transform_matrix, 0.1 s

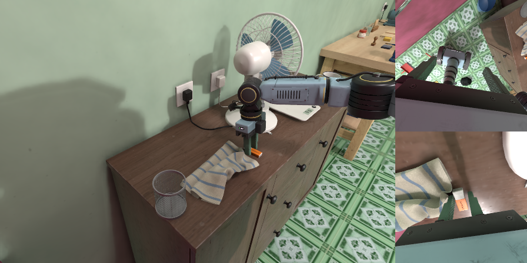R 433 -615 813, -12 11 -99, -65 -76 0, 32. L 421 -30 1201, 0 0 -100, 0 -100 0, 110. Camera 626 23 1337, -1 -81 -58, -100 0 2
right matrix: 0.747 -0.653 -0.125 0.433 -0.644 -0.757 0.108 -0.615 -0.165 0.000 -0.986 0.813; gripper: 0.032
left matrix: 1.000 0.001 0.002 0.421 0.001 -1.000 -0.001 -0.030 0.002 0.001 -1.000 1.201; gripper: 0.110

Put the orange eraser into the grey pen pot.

right matrix: 0.752 -0.649 -0.117 0.434 -0.640 -0.761 0.103 -0.617 -0.156 -0.003 -0.988 0.811
left matrix: 1.000 0.002 0.001 0.421 0.002 -1.000 0.000 -0.031 0.001 0.000 -1.000 1.201
